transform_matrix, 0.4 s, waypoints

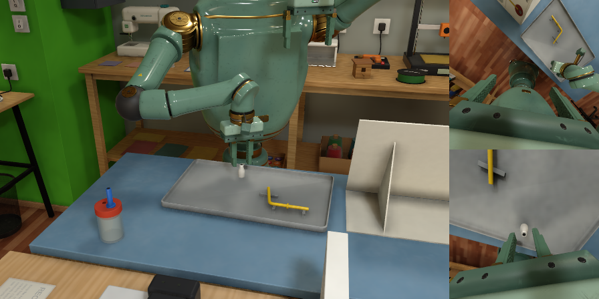R 360 -131 876, 0 0 -100, 3 -100 0, 34. L 343 59 1194, 0 0 -100, 0 -100 0, 110. Base. Camera 1391 -465 1421, -87 24 -43, 27 96 -1
right matrix: 0.999 0.032 -0.004 0.360 0.032 -0.999 -0.001 -0.131 -0.004 0.001 -1.000 0.876; gripper: 0.034
left matrix: 1.000 0.001 -0.002 0.343 0.001 -1.000 0.000 0.059 -0.002 0.000 -1.000 1.194; gripper: 0.110
base: 0.000 0.000 0.000

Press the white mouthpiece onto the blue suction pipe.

right matrix: 0.999 0.033 -0.002 0.360 0.033 -0.999 -0.001 -0.131 -0.002 0.001 -1.000 0.846
left matrix: 1.000 0.001 -0.001 0.343 0.001 -1.000 0.000 0.059 -0.001 0.000 -1.000 1.194
